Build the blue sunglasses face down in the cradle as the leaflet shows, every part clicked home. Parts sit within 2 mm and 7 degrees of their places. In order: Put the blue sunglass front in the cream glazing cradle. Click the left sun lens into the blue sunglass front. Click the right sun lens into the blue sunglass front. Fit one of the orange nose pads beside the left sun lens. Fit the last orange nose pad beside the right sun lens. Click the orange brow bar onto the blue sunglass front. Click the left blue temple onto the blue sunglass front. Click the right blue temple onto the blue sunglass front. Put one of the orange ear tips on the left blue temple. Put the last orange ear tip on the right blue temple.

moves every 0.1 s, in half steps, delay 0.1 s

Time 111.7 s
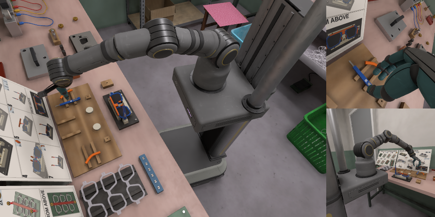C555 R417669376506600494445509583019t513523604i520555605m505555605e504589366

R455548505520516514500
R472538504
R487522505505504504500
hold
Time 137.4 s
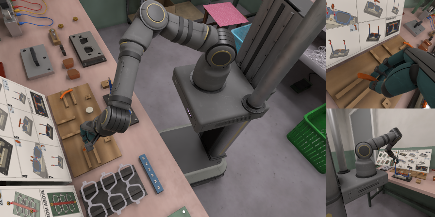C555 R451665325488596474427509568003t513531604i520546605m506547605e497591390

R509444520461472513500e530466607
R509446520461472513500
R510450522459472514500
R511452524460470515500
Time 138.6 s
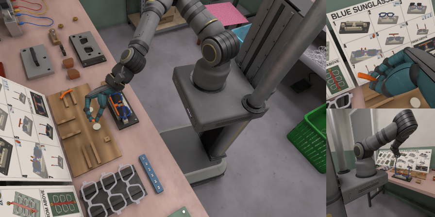C555 R457643335496557418403516516002t513531604i520546605m506547605e517590437

R525488544460470515500
R526494547460470515500
R527500549459470514500
R528502551459470514500
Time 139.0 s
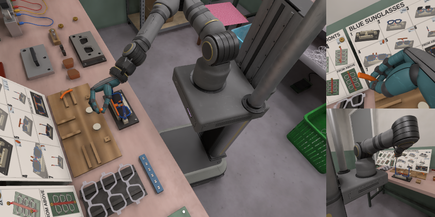C555 R462640342506538408400509497002t513531604i520546605m506547605e526601449

R530504554459470514500
R534506557460470515500
R540510563460470515500
R542514566460470515500
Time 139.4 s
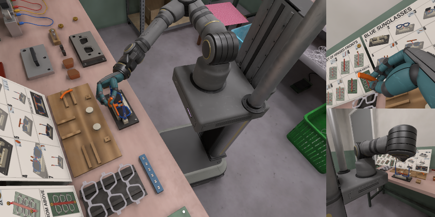C555 R467640350519519404402499481002t513531604i520546605m506547605e535610454

R540524567462472514500
R537536562464474513500
R527544544473480509500
R517548527482486505500
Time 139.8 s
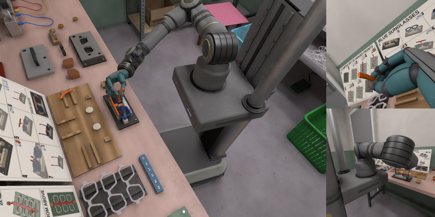C555 R474643360532501405406485468002t513531604i520546605m506547605e540617456

R509536511
hold
hold
hold
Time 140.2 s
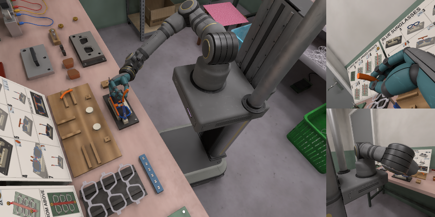C555 R476649363536496407408482465003t513531604i520546605m506548605e540623456

hold
hold
hold
R497500499
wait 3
R499500498500498500500
R498500497501492502500
R497502495503486501500
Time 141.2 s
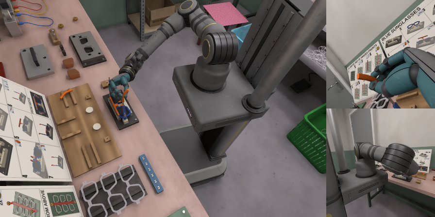C555 R476649363536497407408482465004t513530604i520546605m506548605e539623455

R497502495503486501500
R496504497
R497506499t502510496m499495498
R500508500
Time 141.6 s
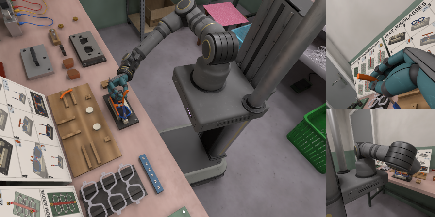C555 R475649362542498409411482459004t513530604i520546605m506548605e536622454

R500508500
R500508500
hold
hold
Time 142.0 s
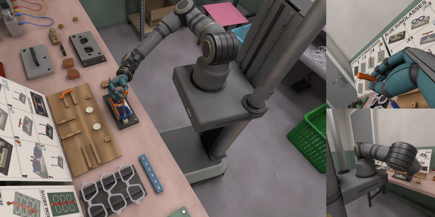C555 R476650362543498410411482458004t514530604i520546605m505547605e535622454

hold
hold
Rt502513495i498493497m500494497
Rt503520491i497489495m499491495
Rt503524489i497487494m499489494
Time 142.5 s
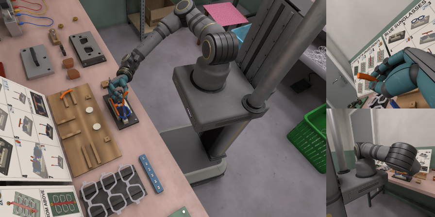C555 R476651362543498410411482458004t514531604i520546605m505547605e535622454

R499504498
R499508498499500503500
R499512498
R500514500497502504500
